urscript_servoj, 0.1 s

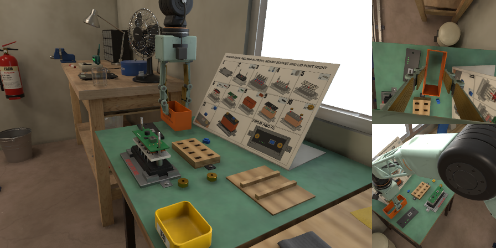R joints -2 57 71 0 52 96, 998 30 84, 0 0 -100, 100 -7 0, 59. Torso joints 155. Camera 620 -736 325, 46 82 -34, 88 -48 2
servoj([-0.0307, 0.9973, 1.2410, -0.0005, 0.8996, 1.6701])
rq_move(170)
set_torso([0.155])

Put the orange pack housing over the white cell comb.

servoj([-0.0309, 0.9714, 1.2256, -0.0002, 0.9447, 1.6702])
rq_move(182)
